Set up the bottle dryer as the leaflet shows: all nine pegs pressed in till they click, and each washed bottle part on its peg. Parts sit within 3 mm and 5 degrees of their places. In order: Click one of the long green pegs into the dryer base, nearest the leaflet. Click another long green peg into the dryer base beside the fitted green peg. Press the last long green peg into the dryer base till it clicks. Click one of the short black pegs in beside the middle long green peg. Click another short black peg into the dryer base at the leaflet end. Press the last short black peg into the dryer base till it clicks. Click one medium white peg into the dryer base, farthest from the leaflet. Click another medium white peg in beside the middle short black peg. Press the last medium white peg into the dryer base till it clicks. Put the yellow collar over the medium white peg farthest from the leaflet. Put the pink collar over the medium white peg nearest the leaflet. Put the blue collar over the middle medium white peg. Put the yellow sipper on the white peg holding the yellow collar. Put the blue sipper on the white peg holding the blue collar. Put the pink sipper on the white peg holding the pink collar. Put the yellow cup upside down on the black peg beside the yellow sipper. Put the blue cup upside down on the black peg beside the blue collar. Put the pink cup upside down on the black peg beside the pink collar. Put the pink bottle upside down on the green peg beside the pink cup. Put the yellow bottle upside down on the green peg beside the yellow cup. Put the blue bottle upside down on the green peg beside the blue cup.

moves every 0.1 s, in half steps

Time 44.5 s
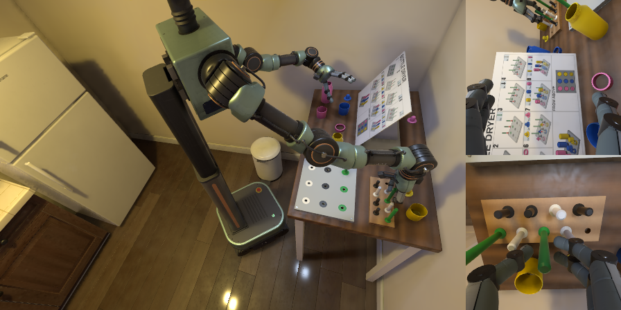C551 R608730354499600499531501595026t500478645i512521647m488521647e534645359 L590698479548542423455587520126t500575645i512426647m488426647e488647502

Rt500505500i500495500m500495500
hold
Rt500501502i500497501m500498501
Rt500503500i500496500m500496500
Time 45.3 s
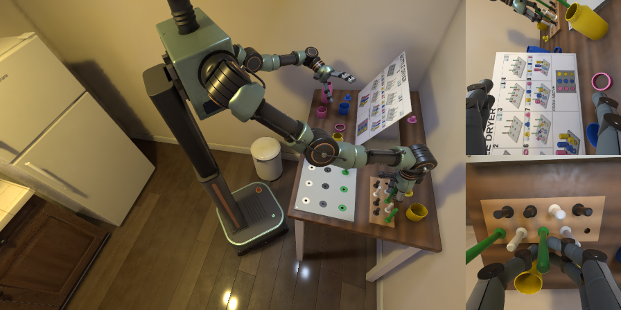C551 R609730355499600499531501595006t500488646i512512647m488511646e534645359 L590698479548542423455587520126t500575645i512426647m488426647e488647502

Rt500499500i500500499m500495500
Rm500495500
Rt500504499i500496499m500498499
Rt500513495i500490497m500494497
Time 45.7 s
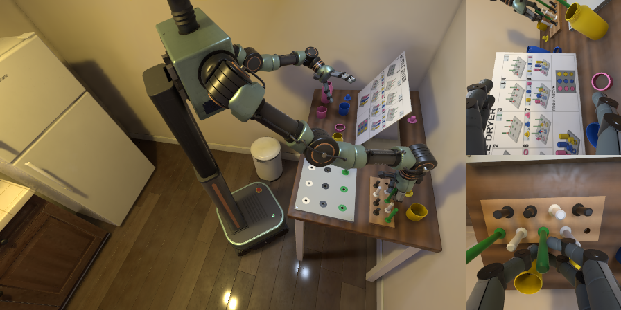C551 R609730355499600499531501595004t500488646i512512646m488506646e534645359 L590698479548542423455587520126t500575645i512426647m488426647e488647502

Rt500519491i500484494m500489494
Rt500519490i500482492m500488494
R497494501i500480491
R496486500
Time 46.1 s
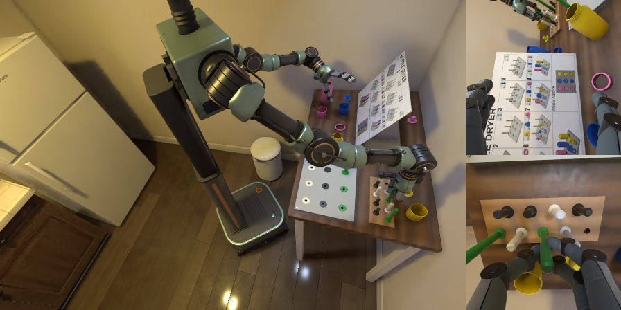C551 R609730355499600499531501595000t500492644i512512647m488499643e534645359 L590698479548542423455587520126t500575645i512426647m488426647e488647502

R496476500
R494468499
R496458500
R497446501
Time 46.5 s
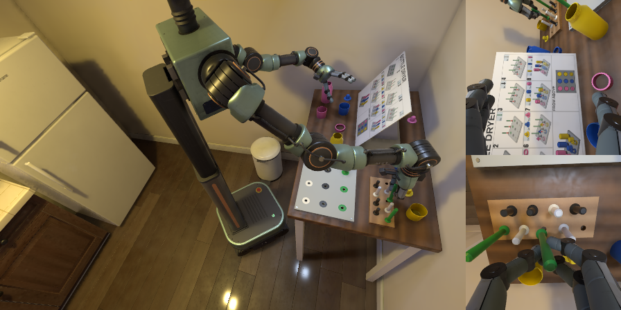C551 R608723354499600499531501595000t500492644i512512647m488499643e531646356 L590698479548542423455587520126t500575645i512426647m488426647e488647502

R497436501500502500500
R491436505
R482442509t500516492i500479491
R464460518
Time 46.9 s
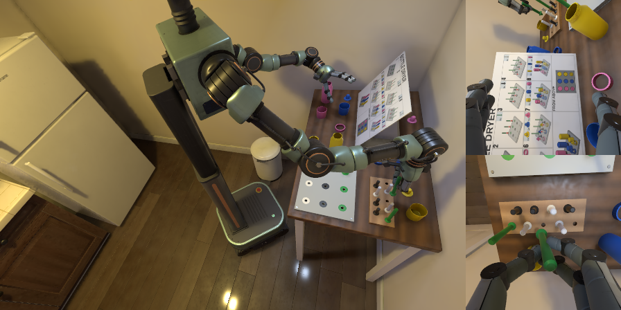C551 R608712355499600499532501595000t500492644i512512647m488499643e528647350 L590698479548542423455587520126t500575645i512426647m488426647e488647502

R446484525
R438496528
R438500528i500478490
R440502527
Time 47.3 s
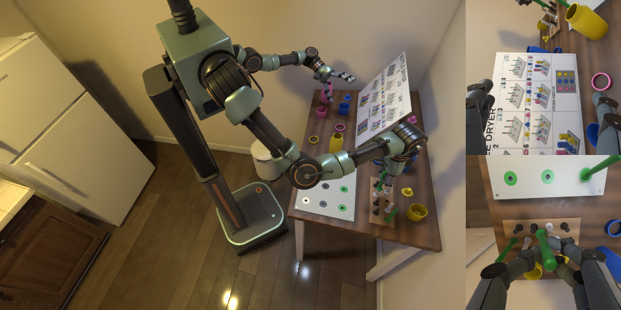C551 R595709361499600499532502595000t500492644i512512647m488499643e518651343 L590698479548542423455587520126t500575645i512426647m488426647e488647502

R443504526
R442506528
R443504530
R443502530
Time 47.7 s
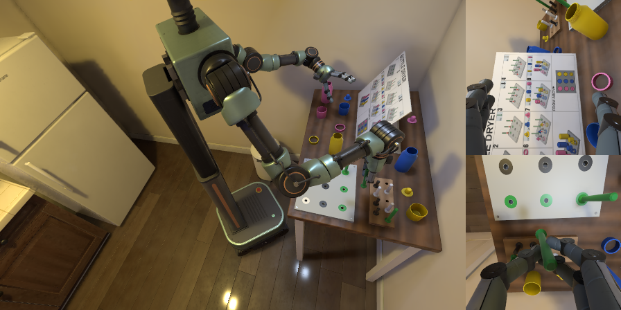C551 R583710367499600499532502595000t500492644i512512647m488499643e509654340 L590698479548542423455587520126t500575645i512426647m488426647e489647502

R441504529
R448518524
R460532518
R476540513
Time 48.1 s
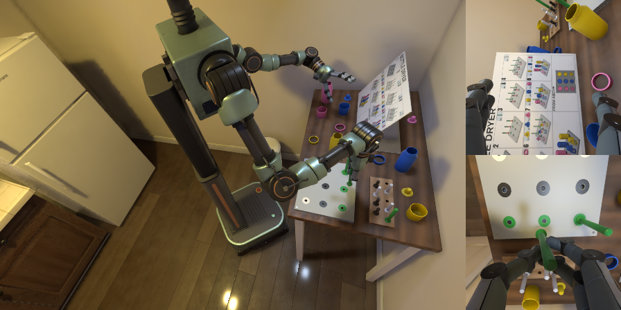C551 R573715372499600499532502595000t500492644i512512647m488499643e501657339 L590698479548542423455587520126t500575645i512426647m488426647e489647502

R490538506i500478489
R496532500
R496522498
R496510500
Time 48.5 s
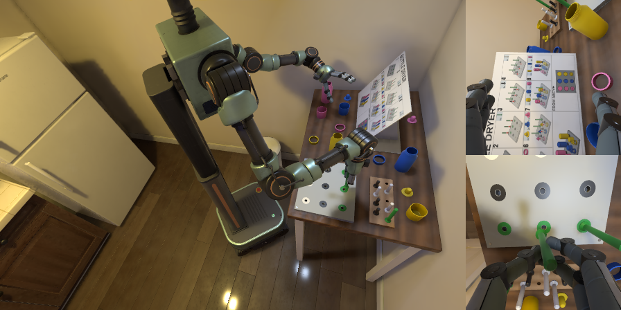C551 R572722373498600499532501595000t500492644i512512647m488499643e499660342 L590698479548542423455587520126t500575645i512426647m488426647e489647502

hold
hold
R498498499t500515493
R496502498507500499500
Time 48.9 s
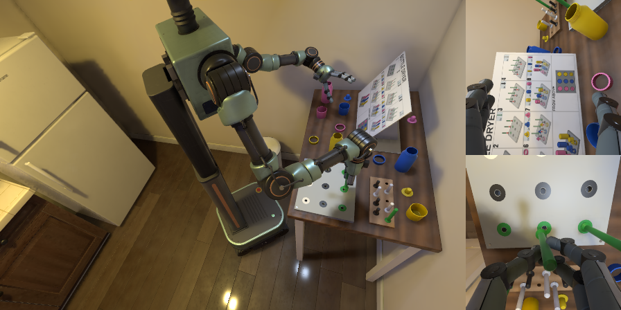C551 R572723372499600499532501595000t500492644i512512647m488499643e498660342 L590698479548542423455587520126t500575645i512426647m488426647e489647502

R495506497513500500500
R495506497515500501500i500477488m500493496
R495504497516500499500
R495504497
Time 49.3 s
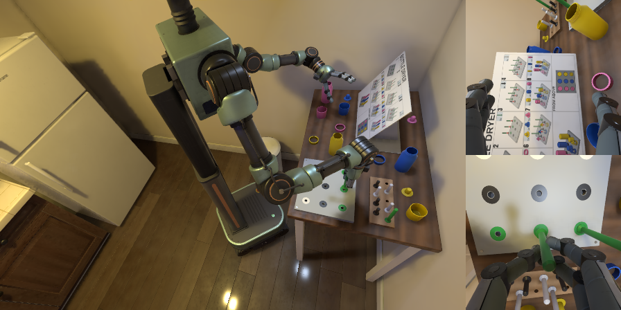C551 R571724372499599510532490594000t500492645i512511647m488499643e498657337 L590698478548542423455587520126t500575645i512426647m488426647e489647502

R496506498504500500500
R499506502
R499504502
R497504501
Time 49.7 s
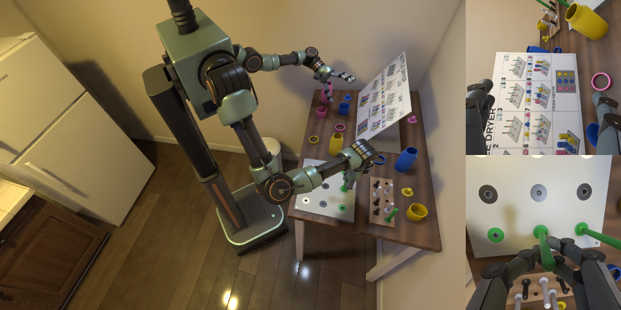C551 R571726372499599512532489594000t500492645i512511647m488499643e498657337 L590698479548542423455587520126t500575645i512426647m488426647e489647502

R496504500
R496504500
R497504501
R499504502
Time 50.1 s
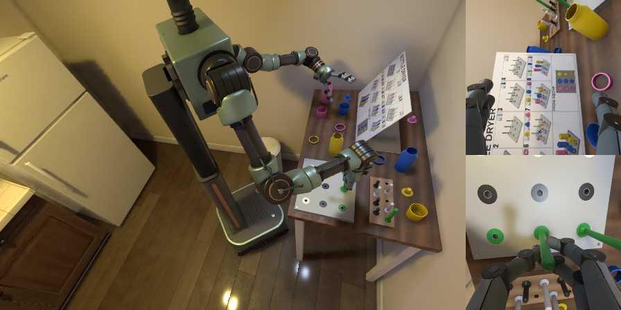C551 R571728372499599512532489594000t500492645i512511647m488499643e497657337 L590698479548542423455587520126t500575645i512426647m488426647e489647502

R499504502
R497506501
R498508499
R498508499
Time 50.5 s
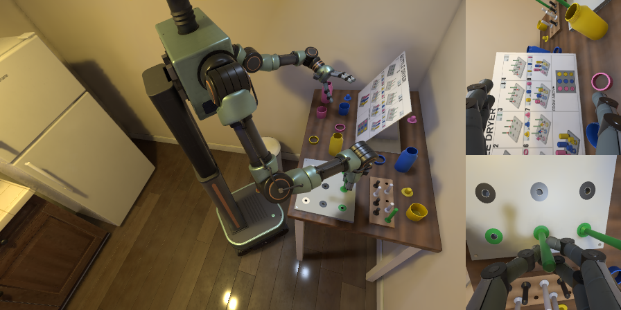C551 R571729372499599512532489594000t500492645i512511647m488499643e497658338 L590698479548542423455587520126t500575645i512426647m488426647e489647502

R497498501
hold
hold
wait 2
Rt500515493i500476488
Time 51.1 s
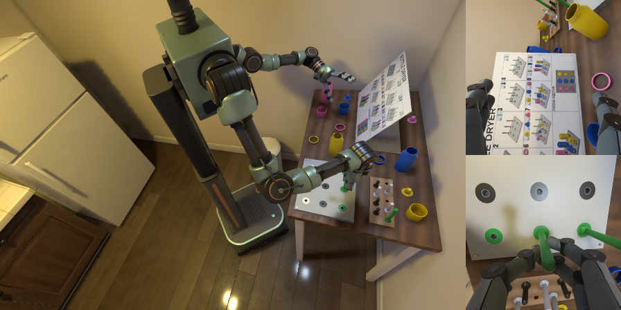C551 R571729372499599512532489594000t500492645i512511647m488499643e497658338 L590698479548542423455587520126t500575645i512426647m488426647e489647502

hold
R496500500
R496502500
R497504501
R497506501
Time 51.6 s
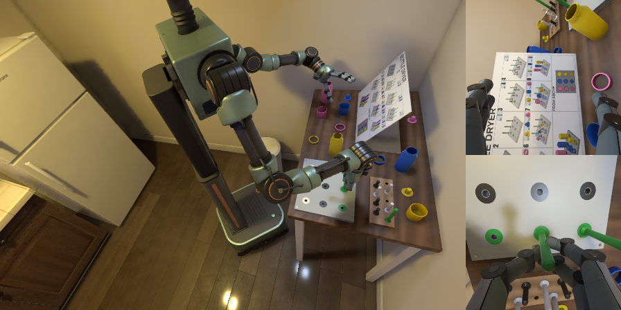C551 R571729372499599512532489594000t500492645i512511647m488499643e497658338 L590698479548542423455587520126t500575645i512426647m488426647e489647502

R496506500
R496508500
R496510500
R498510499
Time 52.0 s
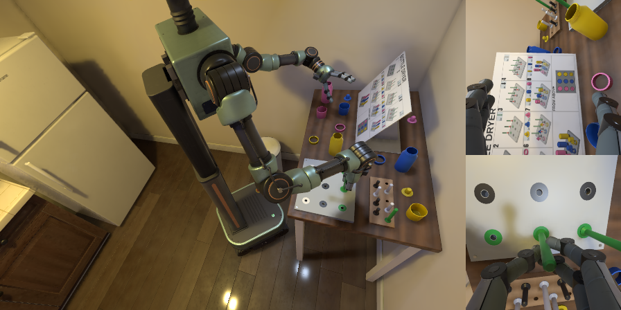C551 R571729372499599512532489594000t500492645i512511647m488499643e497658339 L590698479548542423455587520126t500575645i512426647m488426647e489647502

R496512498
R496514498
R496514498t500514494i500476487
R496512498
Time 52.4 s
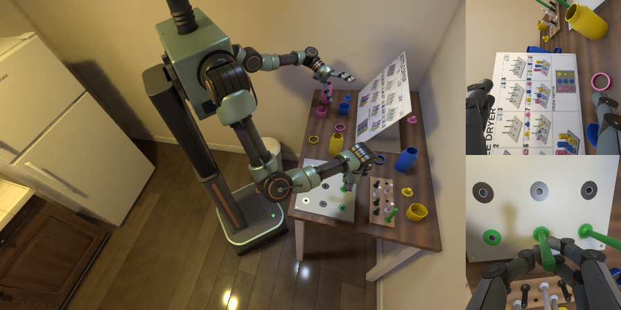C551 R571730372499599512531489594000t500492645i512511647m488499643e497658339 L590698479548542423455587520126t500575645i512426647m488426647e489646502

hold
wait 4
R496508498
R496504498
R496502498
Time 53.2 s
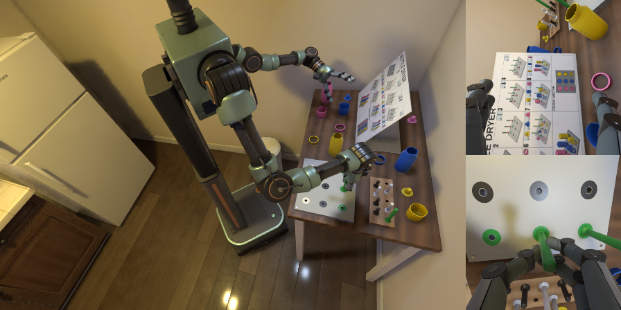C551 R571730372499599512531489594000t500492645i512511646m488499643e498658339 L590698479548542423455587520126t500575645i512426647m488426647e489647502

R494498499
R494496499
R494494499
R496492500
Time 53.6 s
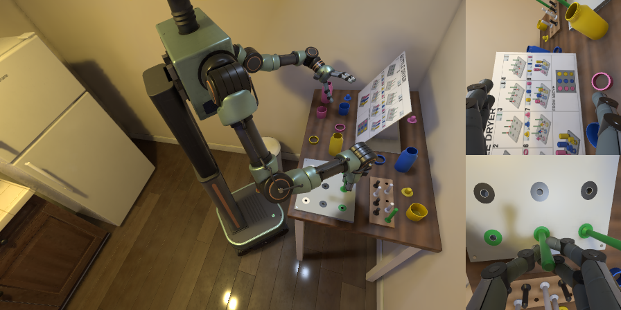C551 R571730372499599512532489594000t500492645i512511646m488498642e497658339 L590698479548543423455587520126t500575645i512426647m488426647e489647502

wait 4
R497496501
hold
hold
hold
Rt500509496i500485493m500496498
Rt500502500i500497499m500499500
Rt500499500i500501500m500501500
Rt500497500i500502500m500502500
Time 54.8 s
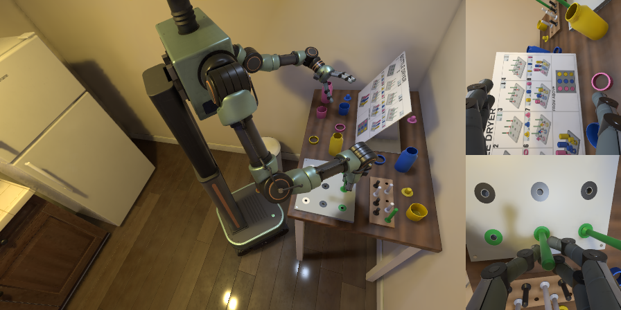C551 R571730372499599512532489594000t500490646i512513647m488500643e497658339 L590698479548542423455587520126t500575645i512426647m488426647e489647502

Rt500496499i500503499m500504499
Rt500493500i500505499m500510501
Rt500487500i500512500m500518503
Rt500490500i500509500m500517503
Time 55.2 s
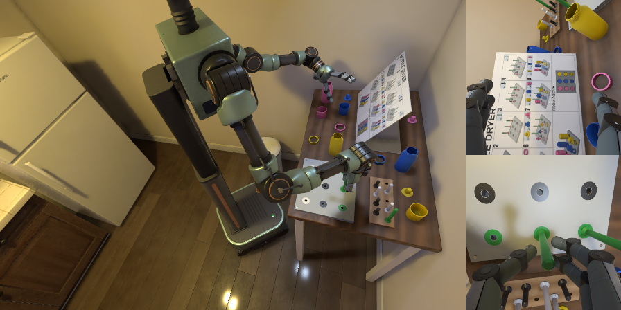C551 R571729372499599512532489594019t500480645i512521647m488512645e497658339 L590698479548542423455587520126t500575645i512426647m488426647e489647502

Ri500504500m500513502
Rt500498500m500507501
Rm500504501
hold
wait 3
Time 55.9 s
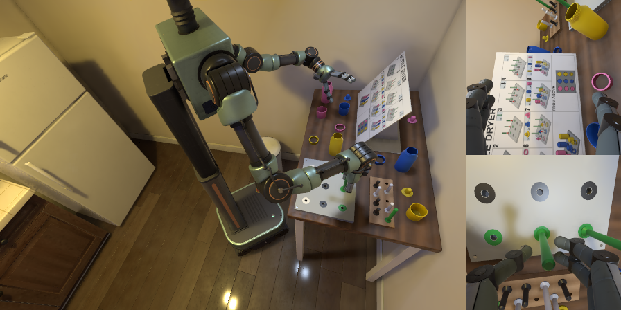C551 R571729372499599512532489594029t500477645i512523647m488522646e497658339 L590698479548542423455587520126t500575645i512426647m488426647e489647502

R497500501
hold
hold
hold
R497486501
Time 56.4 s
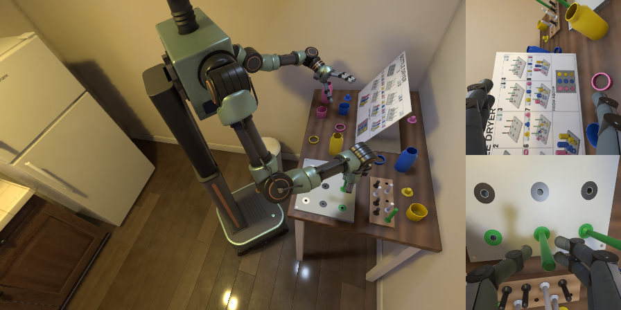C551 R571730372499599512532489594029t500477645i512523647m488522646e497658339 L590698479548542423455587520126t500575645i512426647m488426647e489647502

R499472502
R499460502
R497450501
R498438499
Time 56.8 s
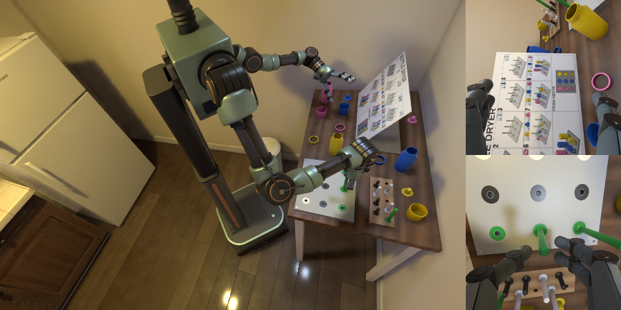C551 R571722372499599512532489594029t500477645i512523647m488522646e498655335 L590698479548542423455587520126t500575645i512426647m488426647e489647502

R503434495
R517450475
R533474456t500501500m500499500
R542490445m500500501
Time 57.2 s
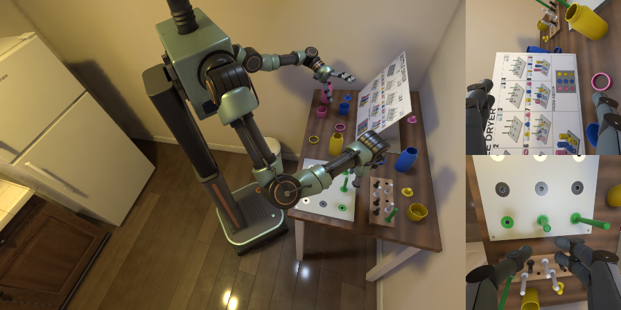C551 R575712367499599512532489594028t500477645i512523647m488522646e502649328 L590698479548542423455587520126t500575645i512426647m488426647e489647502

R543498443m500501500
R543500443498500499500m500501500
R543498443i500499500m500500499
R544496446m500499500
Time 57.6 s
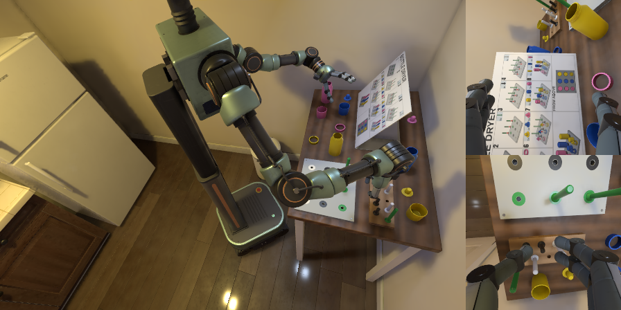C551 R585712354498599511532490594028t500477645i512523646m488522647e509645328 L590698479548542423455587520126t500575645i512426647m488426647e489647502

R544496446
R542496445
R542496445498498499500t500501500
R537498451t500500501
